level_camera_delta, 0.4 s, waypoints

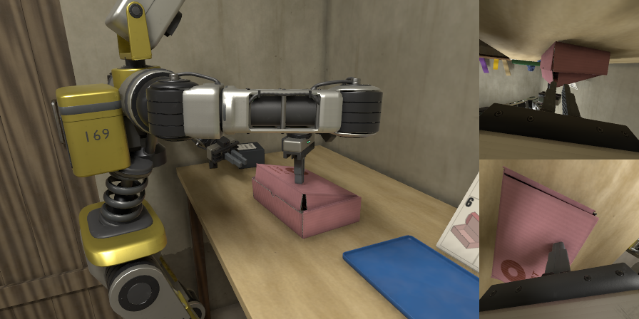R 144 349 847, 0 100 0, -50 0 -87, 0. L -13 372 1070, 65 27 -71, 76 -14 63, 13. Base. Camera 477, -2 32 95, 100 5 0

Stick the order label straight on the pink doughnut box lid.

R498514499500500500500 L480502539524484484502 B500500500
